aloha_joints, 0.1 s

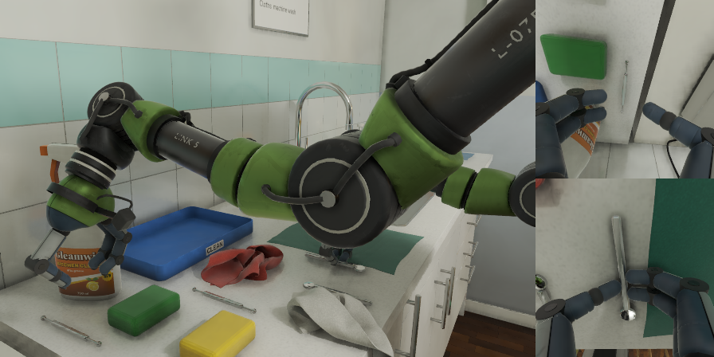R joints 2 7 95 43 -101 95, 507 -159 4, 0 4 -100, 2 -100 -4, 5, tips 0 -13 129, 12 10 130, -12 10 130. L joints -1 35 69 -40 -97 -91, 700 280 101, 14 0 -99, -5 100 -1, 40, tips 0 29 129, 12 -28 131, -12 -28 131. Torso joints 729. Base. Camera 184 599 381, 53 -81 -24, -84 -55 1
[-0.019, 0.617, 1.201, -0.703, -1.693, -1.588, 0.31, 0.000, 0.029, 0.129, 0.012, -0.028, 0.131, -0.012, -0.028, 0.131, 0.041, 0.122, 1.652, 0.753, -1.760, 1.666, 0.04, 0.000, -0.013, 0.129, 0.012, 0.010, 0.130, -0.012, 0.010, 0.130, 0.729, 0.000, 0.000, 0.000]

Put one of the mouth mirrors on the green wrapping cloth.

[-0.019, 0.617, 1.200, -0.703, -1.693, -1.588, 0.31, 0.000, 0.029, 0.129, 0.012, -0.028, 0.131, -0.012, -0.028, 0.131, 0.041, 0.125, 1.677, 0.757, -1.780, 1.687, 0.02, 0.000, -0.011, 0.128, 0.012, 0.009, 0.130, -0.012, 0.009, 0.131, 0.729, 0.000, 0.000, 0.000]
